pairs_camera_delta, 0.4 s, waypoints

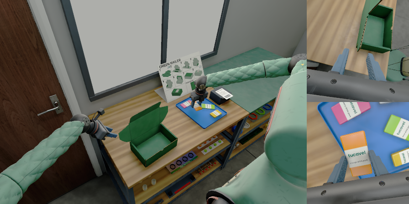R 300 19 1366, -4 68 73, 92 -26 29, 49. L -216 162 1025, 52 32 79, 61 51 -61, 40. Base. Camera 1022, 0 -75 -66

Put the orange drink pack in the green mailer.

R: position x=-90 y=+56 z=-112 rotation rx=-0.1 ry=-5.2 rz=-4.6 grip=-10 | L: position x=-1 y=+0 z=+0 | base forward=+0 left=+0 turn_left=+0.0
